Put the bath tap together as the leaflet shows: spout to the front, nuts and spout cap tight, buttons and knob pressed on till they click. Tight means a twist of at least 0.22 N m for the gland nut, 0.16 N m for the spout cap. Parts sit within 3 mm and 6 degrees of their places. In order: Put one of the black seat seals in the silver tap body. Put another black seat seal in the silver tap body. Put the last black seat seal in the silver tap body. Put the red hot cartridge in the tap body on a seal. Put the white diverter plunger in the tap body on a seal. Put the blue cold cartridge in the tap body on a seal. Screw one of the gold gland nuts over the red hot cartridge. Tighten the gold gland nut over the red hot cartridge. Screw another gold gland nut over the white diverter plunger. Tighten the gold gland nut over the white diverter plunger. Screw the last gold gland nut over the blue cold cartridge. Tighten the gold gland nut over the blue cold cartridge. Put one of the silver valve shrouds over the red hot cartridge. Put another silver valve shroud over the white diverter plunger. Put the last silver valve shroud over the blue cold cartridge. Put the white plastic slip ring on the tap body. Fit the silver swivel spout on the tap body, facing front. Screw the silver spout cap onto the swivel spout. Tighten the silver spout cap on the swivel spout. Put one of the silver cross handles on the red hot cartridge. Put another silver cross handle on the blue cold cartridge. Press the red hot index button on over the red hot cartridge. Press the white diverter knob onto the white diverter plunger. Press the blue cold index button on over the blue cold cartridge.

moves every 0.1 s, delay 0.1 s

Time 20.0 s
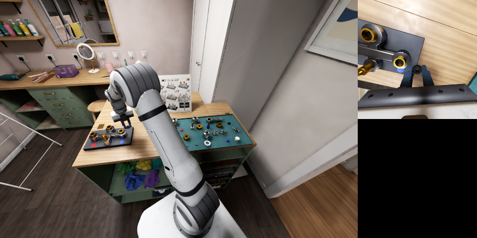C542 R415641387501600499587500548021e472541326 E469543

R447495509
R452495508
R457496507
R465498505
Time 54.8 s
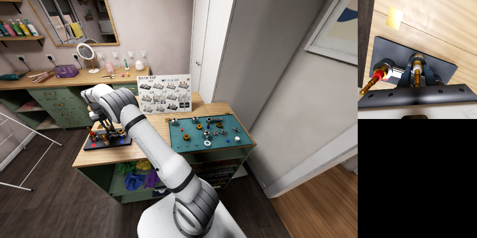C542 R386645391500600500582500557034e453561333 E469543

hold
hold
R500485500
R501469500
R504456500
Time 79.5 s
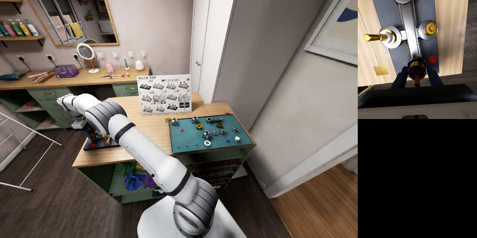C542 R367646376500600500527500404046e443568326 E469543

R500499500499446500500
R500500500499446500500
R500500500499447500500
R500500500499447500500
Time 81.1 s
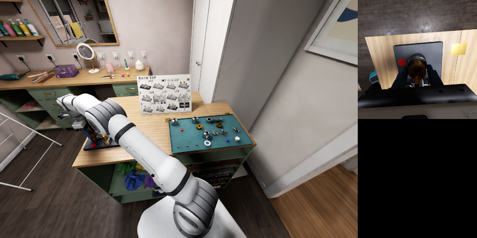C542 R367646376500600500465500594046e443568326 E469543

R500500500500446500500
R500500500499446500500
R500499500499447500500
R500500500500447500500
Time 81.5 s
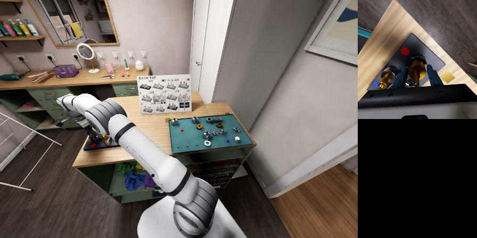C542 R367646376500600500413500549046e443568326 E469543

R500500499500450500500
R500499499500469500500
R500500500500489500500
hold
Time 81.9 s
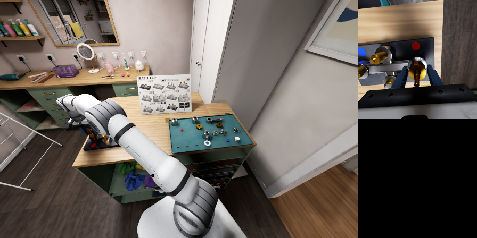C542 R367646376500600500401500484046e443568326 E469543

R500500500500500500484
hold
hold
hold
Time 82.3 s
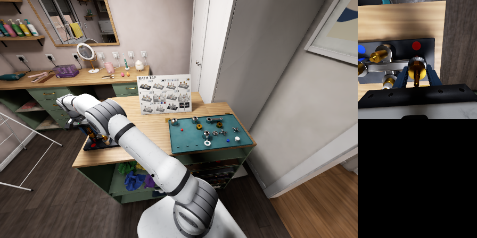C542 R367646376500600500402500483040e443568326 E469543

R500499500500504500500
R500500500500523500500
R500500500500543500500
R500500500501551500500
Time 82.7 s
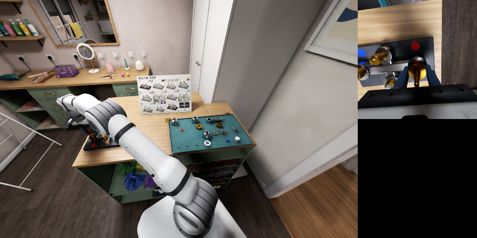C542 R367646376500600500400500506039e443568326 E469543

R500500500501553500500
R500500500501553500500
R500500500501553500500
R500500500501554500500
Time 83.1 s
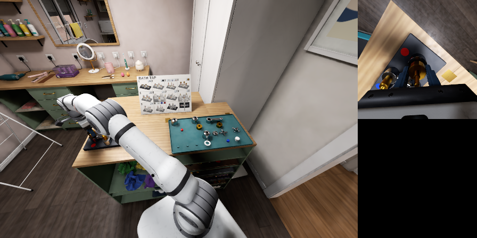C542 R367646376500600500434500575039e443568326 E469543

R500500500501554499500
R500499500501553499500
R500499500501553500500
R500499500501553500500
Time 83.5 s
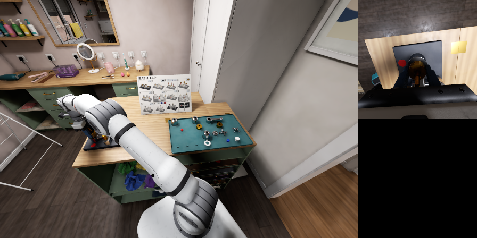C542 R367646376500600500499500600039e443568326 E469543

R500500500501554499500
R501500500501554499500
R501500500501553499500
R501500500501553499500
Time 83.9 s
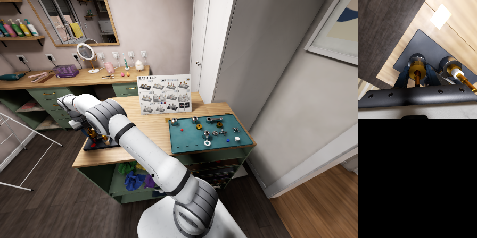C542 R367646376500600499572501570039e443568326 E469543

R501500500501553499500
R501500500501553498500
R501500500501554498500
R501499500501554498500
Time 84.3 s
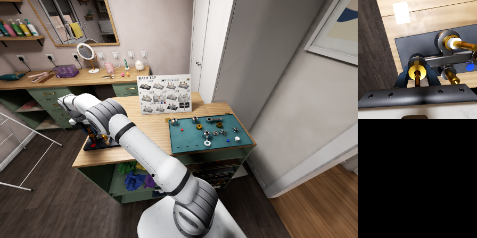C542 R366646376499600499599501487039e443568326 E469543

R501499500501553498500
R501499500501553498500
R501499500500553498500
R500499500500554499500
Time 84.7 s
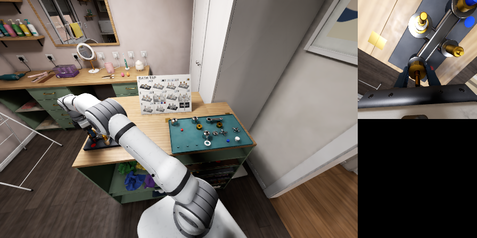C542 R367646376499600500560501420039e443567326 E469543

R500500500500554499500
R500500500500553499500
R500499500500550499500
R500499500500531499500
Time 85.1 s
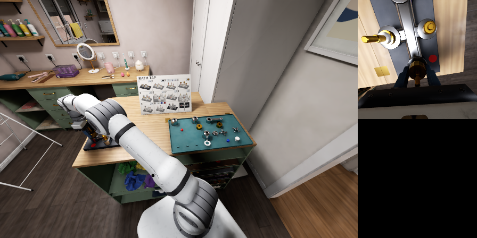C542 R367646376499600500484500401039e443568326 E469543

R500499500500511499500
hold
hold
R500499500500500500514
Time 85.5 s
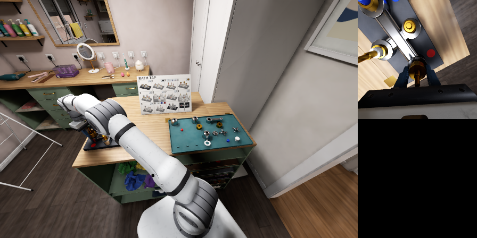C542 R367646376500600500466500406039e443568326 E469543

R500499500500500500507
hold
hold
R500501500500496500500
